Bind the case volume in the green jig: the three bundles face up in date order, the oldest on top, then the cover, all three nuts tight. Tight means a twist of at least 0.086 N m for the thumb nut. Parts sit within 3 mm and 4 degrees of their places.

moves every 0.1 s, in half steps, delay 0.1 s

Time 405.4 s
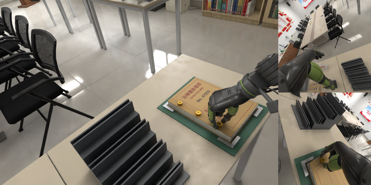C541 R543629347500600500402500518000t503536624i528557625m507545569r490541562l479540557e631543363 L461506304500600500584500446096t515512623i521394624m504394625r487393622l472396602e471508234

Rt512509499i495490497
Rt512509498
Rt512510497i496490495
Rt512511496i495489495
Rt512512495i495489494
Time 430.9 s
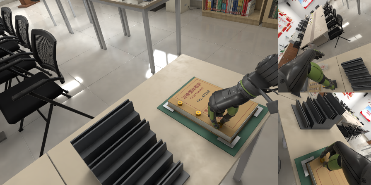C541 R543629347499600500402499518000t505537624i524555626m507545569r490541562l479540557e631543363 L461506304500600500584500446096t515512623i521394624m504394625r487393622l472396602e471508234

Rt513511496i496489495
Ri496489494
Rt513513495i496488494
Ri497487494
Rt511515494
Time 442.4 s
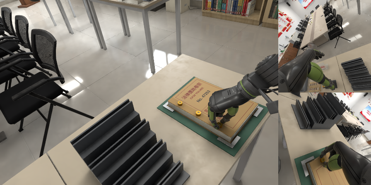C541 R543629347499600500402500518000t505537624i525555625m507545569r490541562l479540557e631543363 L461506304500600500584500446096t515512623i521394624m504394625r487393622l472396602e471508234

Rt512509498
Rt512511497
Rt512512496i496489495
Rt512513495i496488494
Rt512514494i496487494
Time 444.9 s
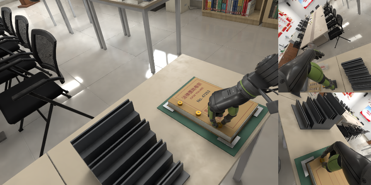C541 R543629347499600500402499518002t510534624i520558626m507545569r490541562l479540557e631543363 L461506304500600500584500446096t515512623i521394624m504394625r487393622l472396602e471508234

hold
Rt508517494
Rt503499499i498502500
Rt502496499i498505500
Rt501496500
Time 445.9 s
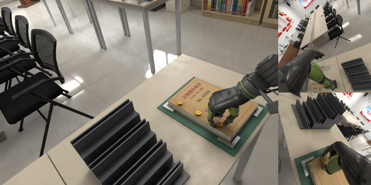C541 R543629347500600500402500518007t505531624i526562626m507545569r490541562l479540557e631543363 L461506304500600500584500446096t515512623i521394624m504394625r487393622l472396602e471508234

Rt506512499i497488497
Rt511515497i493485495
Rt513509498i494489496
hold
Rt512509498
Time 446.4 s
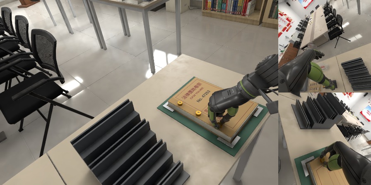C541 R543629347499600500402500518000t505537624i525555625m507545569r490541562l479540557e631543363 L461506304500600500584500446096t515512623i521394624m504394625r487393622l472396602e471508234

Rt512511497
Rt513512496i496489495
Rt513513495i495488494
hold
Rt511515494i497486494
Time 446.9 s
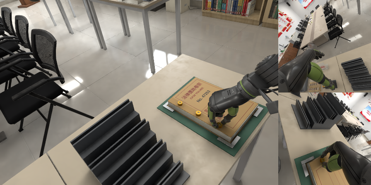C541 R543629347499600500402499518003t510534624i520558626m507545569r490541562l479540557e631543363 L461506304500600500584500446096t515512623i521394624m504394625r487393622l472396602e471508234

Ri500485495
Rt503500499i498501500
Rt501497500i499504500
Rt501496500i499505500
Rt498497500i501503500
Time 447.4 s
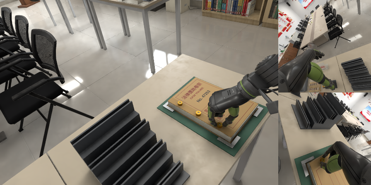C541 R543629347499600500402499518007t516531624i515562626m507545569r490541562l479540557e631543363 L461506304500600500584500446096t515512623i521394624m504394625r487393622l472396602e471508234

Rt493499500i507501500
Rt488503500i511497500
Rt488506500i512494500
Rt493507499i506493499
Rt502510499i499490498
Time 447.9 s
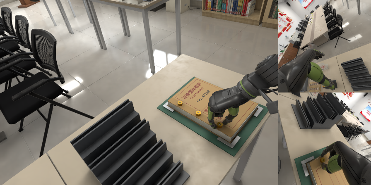C541 R543629347500600500402500518005t504532624i528560626m507545569r490541562l479540557e631543363 L461506304500600500584500446096t515512623i521394624m504394625r487393622l472396602e471508234

Rt510513498i494486496
Rt511514497i493486495
Rt512509498i495490496
Rt512509498
Rt513510497i496490495
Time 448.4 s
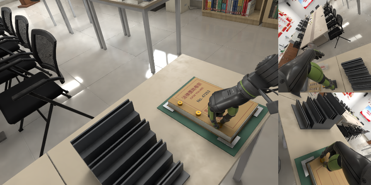C541 R543629347499600500402499518000t505537624i524555625m507545569r490541562l479540557e631543363 L461506304500600500584500446096t515512623i521394624m504394625r487393622l472396602e471508234

hold
Rt512512496i495488495
Rt512514495
Ri497486494
Rt510516494
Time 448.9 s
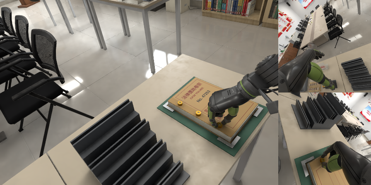C541 R543629347499600500402500518003t511533624i519558626m507545569r490541562l479540557e631543363 L461506304500600500584500446096t515512623i521394624m504394625r487393622l472396602e471508234

Rt509516494i500485494
Rt503512496i501489496
Rt502502499i500499499
Rt501496500i499505500
hold
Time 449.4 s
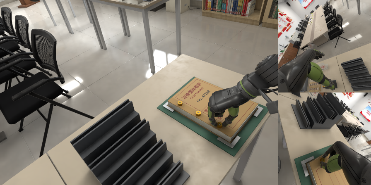C541 R543629347499600500402500518005t515532624i515560625m507545569r490541562l479540557e631543363 L461506304500600500584500446096t515512623i521394624m504394625r487393622l472396602e471508234

Rt501497500
Rt499498500i500502500
hold
Rt500501500i500499500
Rt500501500i499500500m500500502r500500502l500500501
Rt499500500i500501500l500500502
Rr500499504l500499503
Rt499504500i501495500m499499504
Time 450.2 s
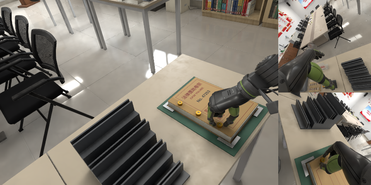C541 R543629347500600500402500518011t515529624i515565625m507545571r490541564l479539559e631543363 L461506304500600500584500446096t515512623i521394624m504394625r487393622l472396602e471508234

Rl500500501
hold
Rt500499500
Rt501505499i501493498m500500499r500500499l500500499
Rt501512496i502487495m500500497r500500497l500500497
Rt502517494i503483493
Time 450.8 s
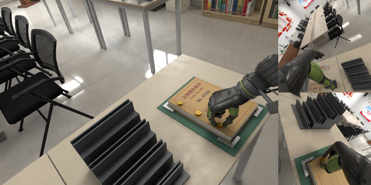C541 R543629347499600500402500518004t515532624i516560625m506544573r490540565l479539558e631543363 L461506304500600500584500446096t515512623i521394624m504394625r487393622l472396602e471508234

Rt501516495i502484494m500500497r500500497l501500497
Rt501516495m500500497r500500497l501501498
Rm500500497l501501498
Rt502516495m500500497r500500497l500500498
Rm500500497r500500497l500500498
hold
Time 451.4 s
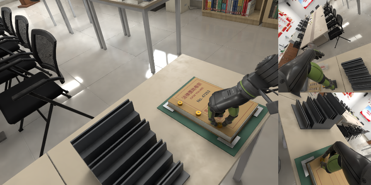C541 R543629347500600500402500518003t515533624i516559625m506544568r490540560l479540554e631543363 L461506304500600500584500446096t515512623i521394624m504394625r487393622l472396602e471508234

Ri503484494m500500497r500501497l500501498
hold
Rm500500497
Rr499501499l500501499
hold
Rm500501499r499501499
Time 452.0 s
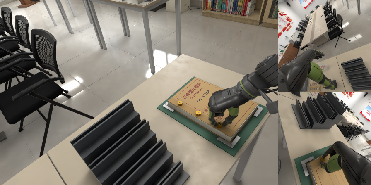C541 R543629347499600500402500518004t515533624i516559625m506545563r490542556l479542551e631543363 L461506304500600500584500446096t515512623i521394624m504394625r487393622l472396602e471508234

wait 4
Rt501511496i501490496m500500501r500500501l500500501
Rt500497500i500503500m500500502r500499502
Rt499495500i502505500m500500503r500499503l500499502
Rt495497500i506503500l501499502
Rt490501500i509499500m500500502r500500502l501499502
Rt488505500i510495500m500500502
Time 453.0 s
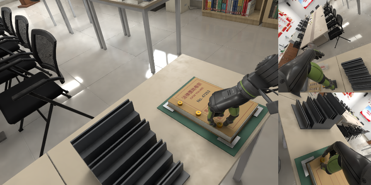C541 R543629347499600500402500518009t510529624i522563625m506545566r490541559l479541554e631543363 L461506304500600500584500446096t515512623i521394624m504394625r487393622l472396602e471508234

Rt492507500i507493500r500500502l500500501
Rt500509500i501491499m500500502l500500501
Rt509513498i495487496l500500501
Rt513516497i492484494
Rt515510498i494488495
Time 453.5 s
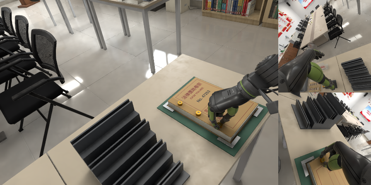C541 R543629347500600500402500518000t505538624i526554625m506545569r490541561l479540555e631543363 L461506304500600500584500446096t515512623i521394624m504394625r487393622l472396602e471508234

Ri495489496r500500501l501500501
Rt515511497i496488495m500500501
Rt514513496i496487494
Rt513515494i496486493
Ri496485493
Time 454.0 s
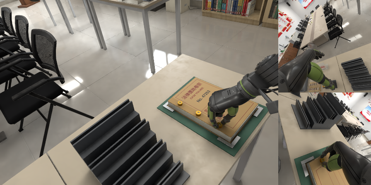C541 R543629347499600500402499518001t509535624i523557626m506545569r490541562l479540556e631543363 L461506304500600500584500446096t515512623i521394624m504394625r487393622l472396602e471508234

Rt512517493
Rt511518493
hold
Rt503500500i498501500
Rt502497500i497504500
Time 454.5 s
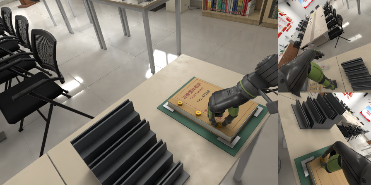C541 R543629347499600500402499518004t514533624i518559626m506545570r490541562l479540556e631543363 L461506304500600500584500446096t515512623i521394624m504394625r487393622l472396602e471508234

Rt501496499i498505499
Rt497497499i502503499
Rt491500500i508500500
Rt488504500i512496500
Rt489507500i511494500
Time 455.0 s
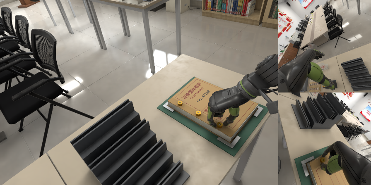C541 R543629347500600500402500518008t508530624i523562625m506545570r490541562l479540556e631543363 L461506304500600500584500446096t515512623i521394624m504394625r487393622l472396602e471508234

Rt496508499i505492499
Rt505512499i497489498
Rt512515498i492484495
Rt515510499
Ri494489495
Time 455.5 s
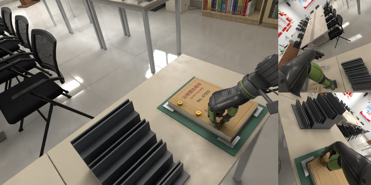C541 R543629347499600500402500518000t505538624i526554625m506545570r490541562l479540556e631543363 L461506304500600500584500446096t515512623i521394624m504394625r487393622l472396602e471508234

Rt515510497
Rt514512496i495488494
Rt514514495
Rt513516494i496485493
Rt512517493
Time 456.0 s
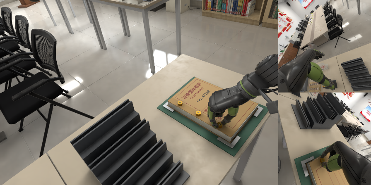C541 R543629347499600500402500518002t510534625i521558626m506545570r490541562l479540556e631543363 L461506304500600500584500446096t515512623i521394624m504394625r487393622l472396602e471508234

Rt511518493
Rt509519493
Rt501500499i498500499
Rt500498499i498503499
Rt500496499i498505499
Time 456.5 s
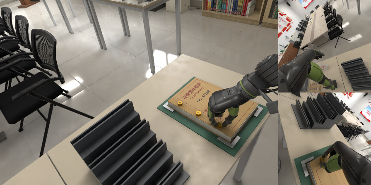C541 R543629347499600500402500518005t516532624i516560625m506545570r490541562l479540556e631543363 L461506304500600500584500446096t515512623i521394624m504394625r487393622l472396602e471508234

Rt499497500i501503500
Rt494499500i506501500
R499498498t489503500i511497500
Rt487506500i512494500
Rt492507500i507493500
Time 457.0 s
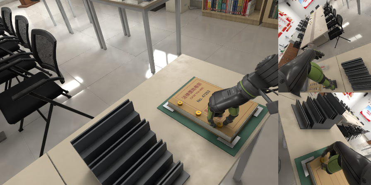C541 R543630347500600500402500518006t505531624i526561625m506545570r490541562l479540556e631543363 L461506304500600500584500446096t515512623i521394624m504394625r487393622l472396602e471508234

Rt501510500i499490499
Rt510514498i493486496
Rt514516497i493484494
Rt515510498i495489495
Ri495489495
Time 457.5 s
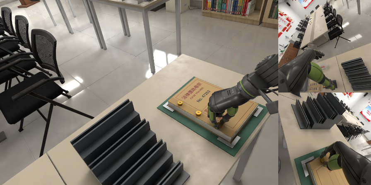C541 R543629347500600500402500518000t505538624i526553625m506545570r490541562l479540556e631543363 L461506304500600500584500446096t515512623i521394624m504394625r487393622l472396602e471508234

Rt514511496i494488494
Rt514513496
Rt514515494i496486493
Rt513517494
Rt513518493i497485493
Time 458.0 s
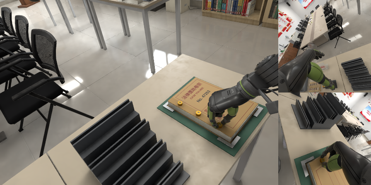C541 R543630347499600500402500518002t510534624i521557625m506545570r490541562l479540556e631543363 L461506304500600500584500446096t515512623i521394624m504394625r487393622l472396602e471508234

Ri498484493
hold
Rt504499500i496502500
Rt503496499i497505500
Rt501496499i498505500
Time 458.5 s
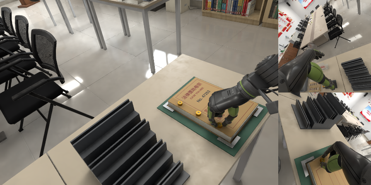C541 R543630347499600500402500518007t515531624i516560625m506545570r490541562l479540556e631543363 L461506304500600500584500446096t515512623i521394624m504394625r487393622l472396602e471508234

Rt497498499i503503499
Rt491501500i509500500
Rt488505500i512496500
Rt489507500i510494500
Rt497509500i503491499
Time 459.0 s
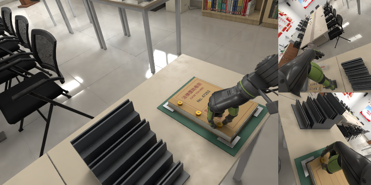C541 R543629347499600500402500518004t504533624i528560625m506545570r490541562l479540556e631543363 L461506304500600500584500446096t515512623i521394624m504394625r487393622l472396602e471508234

Rt507513499i496487497
Rt513516497i492483494
Rt515510498i493488495
hold
Rt515510497
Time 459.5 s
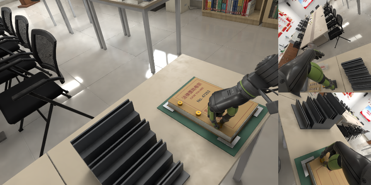C541 R543629347499600500402499518000t505537624i524554625m506545570r490541562l479540556e631543363 L461506304500600500584500446096t515512623i521394624m504394625r487393622l472396602e471508234

Rt515513496i496488494
Rt514515495i496487494
Rt513516494i496486493
Rt513517493
Rt512518493i498484493
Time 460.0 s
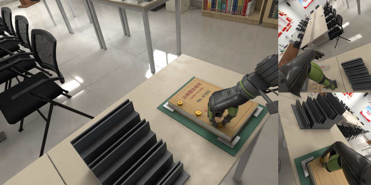C541 R543629347499600500402499518003t510533624i519558625m506545570r490541562l479540556e631543363 L461506304500600500584500446096t515512623i521394624m504394625r487393622l472396602e471508234

Rt511519493
Rt504500500i497502500
Rt504497499i499504500
Rt503496499i499506500
Rt499497500i502504500
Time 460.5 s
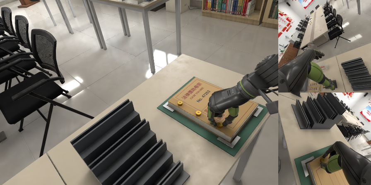C541 R543630347500600500402500518008t515530624i515562625m506545570r490541562l479540556e631543363 L461506304500600500584500446096t515512623i521394624m504394625r487393622l472396602e471508234

Rt493500500i507501500
Rt488504500i511497500
Rt488507500i511494500
Rt494508500i506493500
Rt504511499i499489498
